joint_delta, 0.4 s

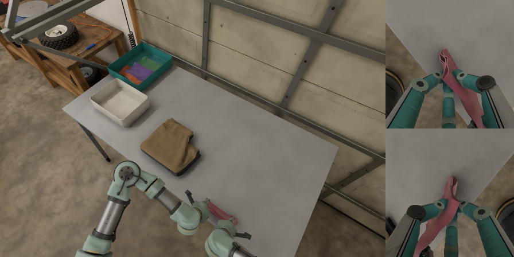R joints 117 19 -120 120 -133 78 85, 517 -67 915, 52 0 -85, -85 0 -52, 1, tips 0 -10 148, 6 6 147, -3 6 148. L joints 108 22 -109 120 -141 91 76, 516 64 912, 52 1 -85, 85 0 52, 1, tips 0 13 148, 6 -5 148, -3 -4 147. Torso joints 276. Base. Camera 273 -50 1959, 45 33 -83, 59 -81 0

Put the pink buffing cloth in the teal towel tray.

R540509523430575484407499t500513493i490491493m512489491 L547505522430566482421499t500486493i487510491m511509491 B500500500
